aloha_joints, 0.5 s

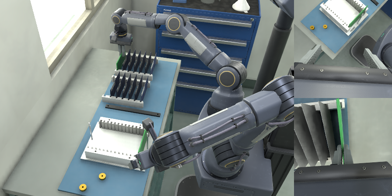R joints 21 59 9 33 -27 83 -104, 631 -436 80, 0 0 -100, 100 -1 0, 4. L joints 24 -15 -11 107 13 76 -93, 310 351 272, 33 -42 -85, -79 -61 0, 110. Torso joints 532. Base. Camera 197 908 1058, 16 -72 -68, -98 -22 0
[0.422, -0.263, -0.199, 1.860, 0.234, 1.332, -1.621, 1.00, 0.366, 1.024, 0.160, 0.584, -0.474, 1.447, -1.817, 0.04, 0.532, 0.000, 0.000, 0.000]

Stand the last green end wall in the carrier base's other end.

[0.422, -0.263, -0.199, 1.861, 0.234, 1.332, -1.621, 1.00, 0.307, 0.985, 0.156, 0.446, -0.470, 1.624, -1.838, 0.00, 0.532, 0.000, 0.000, 0.000]
